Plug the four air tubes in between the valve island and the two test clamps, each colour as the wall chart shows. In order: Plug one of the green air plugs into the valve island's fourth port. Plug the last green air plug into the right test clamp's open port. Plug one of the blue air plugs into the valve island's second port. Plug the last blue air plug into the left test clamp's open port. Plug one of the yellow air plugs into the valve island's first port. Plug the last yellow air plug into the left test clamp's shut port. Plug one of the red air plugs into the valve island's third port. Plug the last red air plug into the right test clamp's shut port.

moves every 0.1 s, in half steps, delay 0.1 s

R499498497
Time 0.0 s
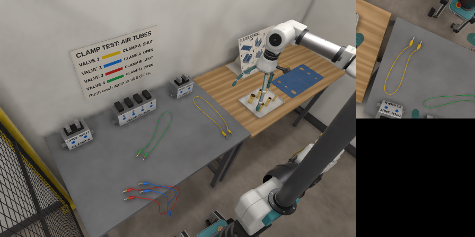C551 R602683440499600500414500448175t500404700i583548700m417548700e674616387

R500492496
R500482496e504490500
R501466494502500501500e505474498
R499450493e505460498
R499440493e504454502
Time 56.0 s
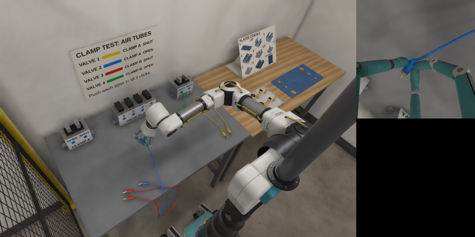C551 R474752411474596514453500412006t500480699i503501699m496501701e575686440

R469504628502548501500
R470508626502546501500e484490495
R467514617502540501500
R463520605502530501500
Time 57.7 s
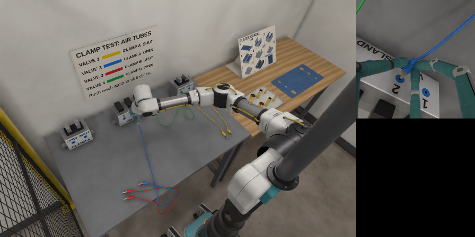C551 R462759451481595525423501437006t500480699i504502700m496501701e567686434

hold
hold
R497500501501502503500
R493504503502502504500
R492504505
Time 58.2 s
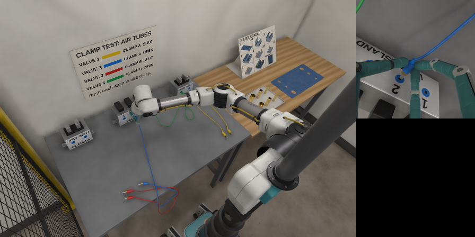C551 R462760451481595525422501437006t500480699i504502700m496501701e567686435

R492504505
R492504505
R494504506
R495502504
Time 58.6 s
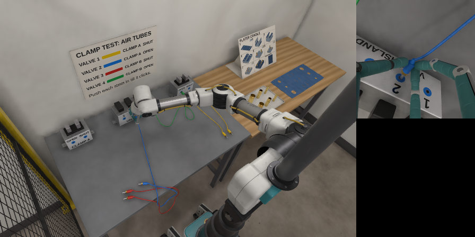C551 R460761452480595525422500437006t500480699i504502700m496501701e566686434

R496498502
R496496502
R496494502
hold
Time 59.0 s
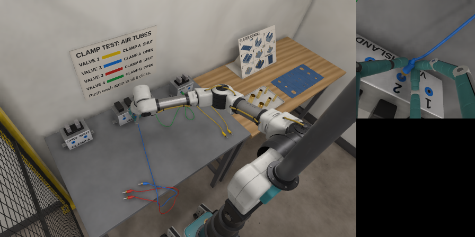C551 R460761453480595525422500437006t500480699i504502700m496501701e566686433

R497496501t500512497i483491492m520489491
Rt500513496i481490490m522488489
Rt500515495i478488489m523487488
Rt500516495m524487487
hold
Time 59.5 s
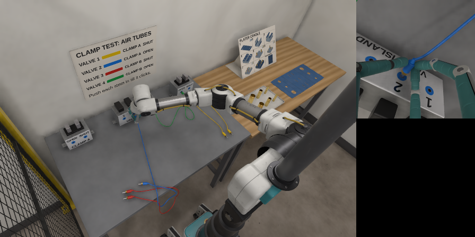C551 R460761453480595525422500438006t500480698i504501699m497501700e565686433

hold
hold
R497496501
R495496504
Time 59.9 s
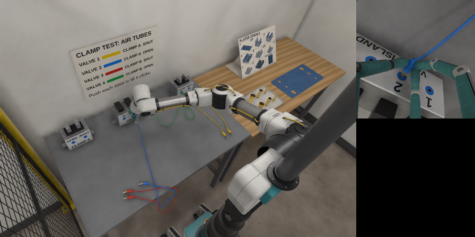C551 R460761453480595525422500438005t500480698i504501699m497501700e565686433

R493496507
R493496507
hold
hold
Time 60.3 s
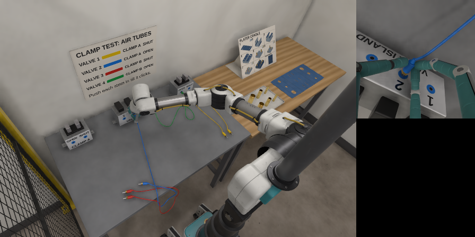C551 R459761454480595525422501438005t500480698i504501699m497501700e565686433

Rt500509497i483491492m518490491
R497498501t500494500i503503500m496503499
hold
Rt500494499
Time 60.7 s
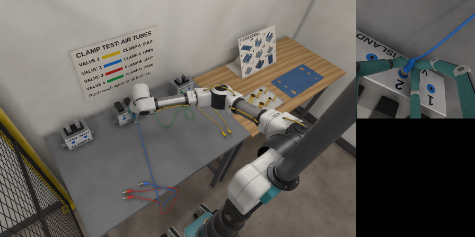C551 R459760454480595525422500438010t500477698i506502699m495502700e564686433

Rt500495500i501501500
Rt500498501m498502501
Rt500500501m497502501
Rm496502501
Rt500501500m495501501
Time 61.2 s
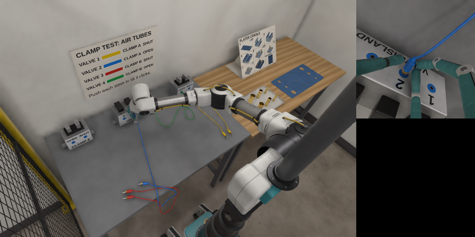C551 R458761455480595526422500437017t500472699i507504699m493505700e564686433

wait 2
R503496495499488497500t500503501i496498500m505497500
R507496490496476495500
R510496488493466493500t500504500i496498500
R511496486493462493500t500505500i497498500m504498499
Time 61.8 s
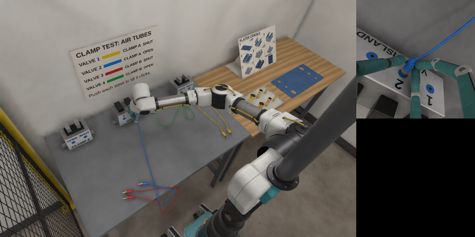C551 R459760454480595524426501433012t500475700i505503700m494503700e565686433

R511496486493464493500t500505500
R509498487494468494500t500499500i495498499m505498499
R509498489496478495500t500504499i495497498m507497498
R509500494t500510497i489494495m514494494
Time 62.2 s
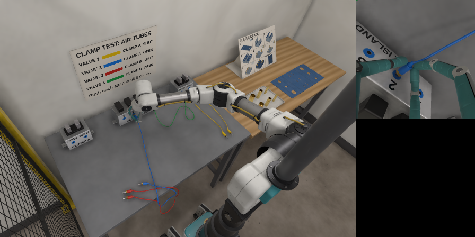C551 R461760452479597516442501419009t500478700i503502700m494502701e567684435

R507500497t500515495i483491491m521491490
R504500501t500514496i482490491m522491490
R499500502t500507498i488494494m517494493
R496498507t500503500i492496497m512497496e491492496
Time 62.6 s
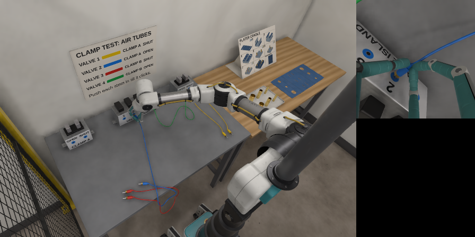C551 R462761452480597514446500416003t500483698i502500699m494499700e568684436

R493496507
R490494508t500504499i491495496m513496495
R489494510t500506498i488494494m515495494
R487494513t500507498i486493494m516493493
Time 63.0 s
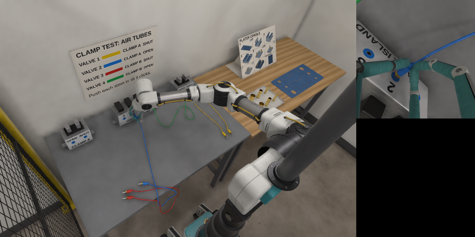C551 R462761452480597513446500416004t500483698i503501700m495500700e567683435

R488494511t500508498i484491493m518492492
R488492511t500509498i483490492m520491492
R487494508t500510497i481489491m521490490
R490492508
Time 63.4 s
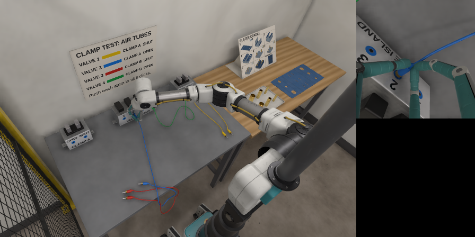C551 R461760453480597513446500416003t500485698i503502700m495500700e565683434

R490492508m521490490
hold
R490492508t500508498i483490492m519491491
R491492506t500509497i481489491m520491490
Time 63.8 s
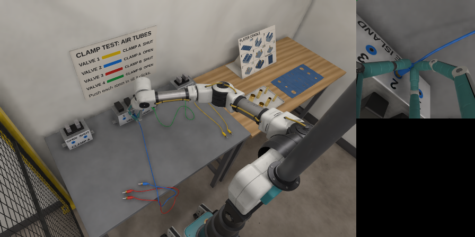C551 R460760453481597513445500416002t500485698i503502700m495500700e565683434

R497492501m521490490
R503494492
R505494492
R503494492t500510497
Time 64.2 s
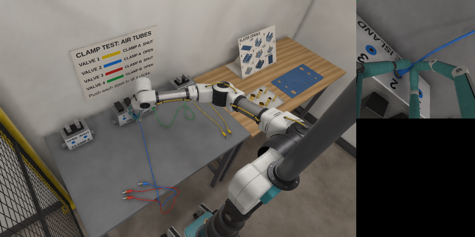C551 R461760453480597513445500416002t500485698i502501700m495499700e565683434

hold
hold
hold
Rt500495499i503503499m498505499
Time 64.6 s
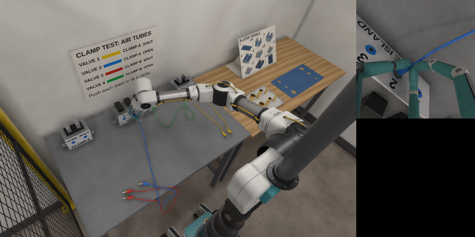C551 R461760453480597514446500416002t500484698i502501700m495499700e566683435

Rt500497499
Rt500497499i504503500
Rt500494500i504501501m500502500
Rt500491502
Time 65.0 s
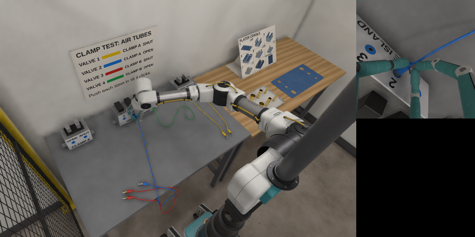C551 R461760453480597514446500416010t500481697i505504699m493504699e567683435

hold
Rt500496502
hold
hold
hold
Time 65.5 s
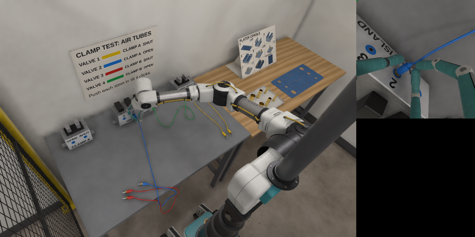C551 R461760453480597514446500416016t500471699i506504699m493504699e567683435

hold
hold
hold
hold
hold
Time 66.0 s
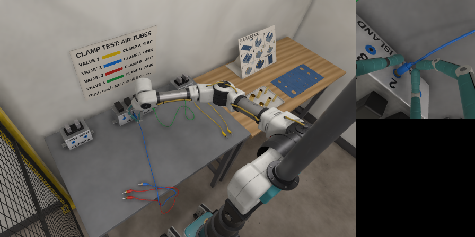C551 R461760453480597514446500416016t500471699i506504699m493504699e567683435

hold
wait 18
R503492495
R504484493
R509468487
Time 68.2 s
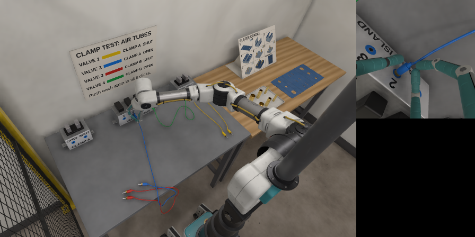C551 R461760453480597514446500416016t500471699i506504699m493504699e567683435

R512454477
R517452463500496500500
R519458448500494500500
R525476425500488500500e525496516
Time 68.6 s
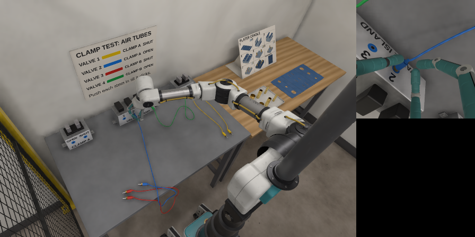C551 R463753450479597514446500416017t500471699i507504700m493504699e569681437

R525490402500482500500e525502514
R529502383500478500500
R530506374500476500500
R530506369500476500500
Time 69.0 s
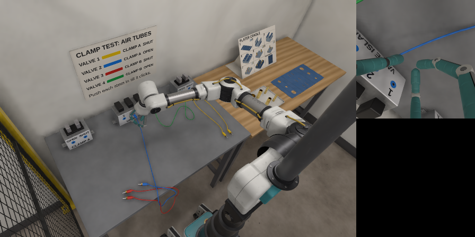C551 R467751435478597512454501411017t500471699i507504700m493504699e573681440

R531504372502476501500
R531504372499476502500
R531506372499476502500
R529506371499476502500e489512491
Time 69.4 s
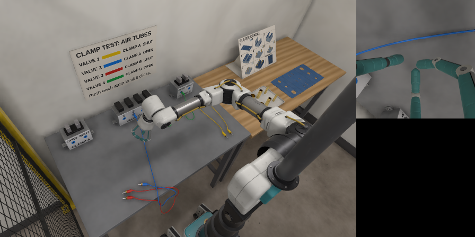C551 R472752413475596510467501406017t500471699i507504700m493504699e575684440

R529506371500476500500
R529506371500476500500
R529504371499476502500
R530504369499476502500
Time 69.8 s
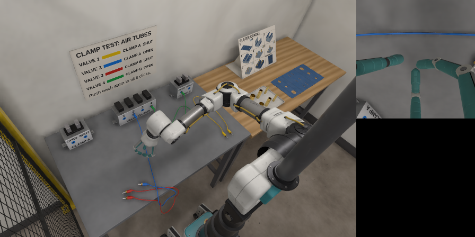C551 R477753391473596506481501402017t500471699i507504700m493504699e572687437

R529504371499476502500
R528504380500478500500
R525504395500480500500
R518502424499486502500
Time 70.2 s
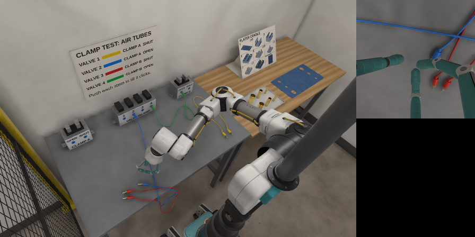C551 R482754369472596502495500400017t500471699i507504700m493504699e566690432

R512502453499490502500
R504500476
R500498488500498500500
hold
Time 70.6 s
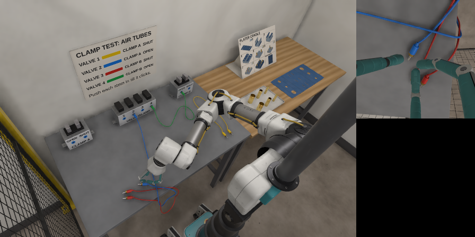C551 R485755359471596500502500400017t500471699i507504700m493504699e563691429

R499498497
hold
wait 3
R500500500
hold
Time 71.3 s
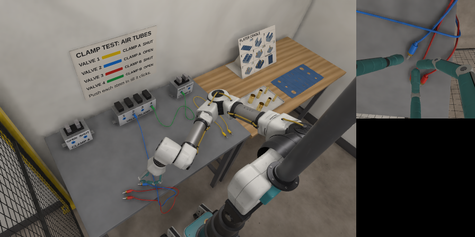C551 R485755358471596499502500400017t500471699i507504700m493504699e563691429

hold
hold
R498506496500498500500
R493514496500496500500
R493538496500494500500
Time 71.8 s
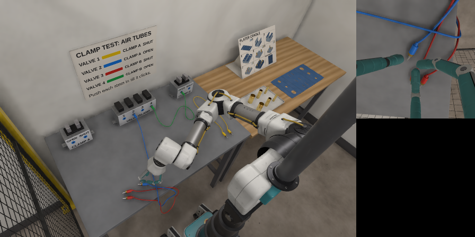C551 R485755359471596499502500400017t500471699i507504700m493504699e563691429

R493560496500494500500
R498576496
R498576499
R499558497
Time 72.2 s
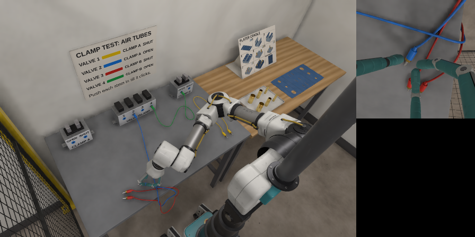C551 R484764358471596498506500400017t500471699i507504700m493504699e564695428

R499538497
R499516497
Ri501501500
Ri504502502
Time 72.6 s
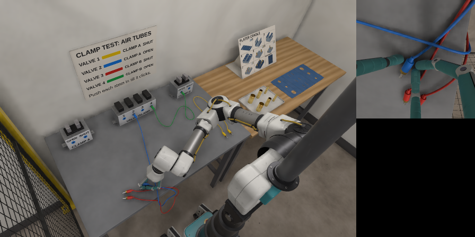C551 R484771358471596498506500400016t500471699i505503698m493504699e565699427

Rt500499500i506503502
Rt500498500
Rt500502500i500500501m502499500
Rt500504500i498499501m504498500
Rm504498500
Rt500504500i498498501m504498500
R499502497t500504500
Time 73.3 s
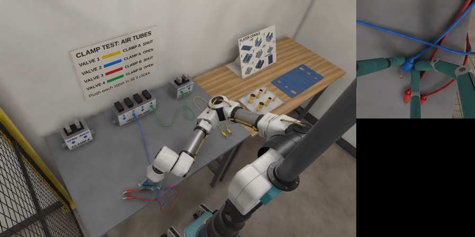C551 R484771358471596498506500400012t500474699i504503699m494503700e565699427

R499500497t500504500
R498498499t500504501
Rt500503499i496498498m508496496
Rt500508497i488493495m516492493
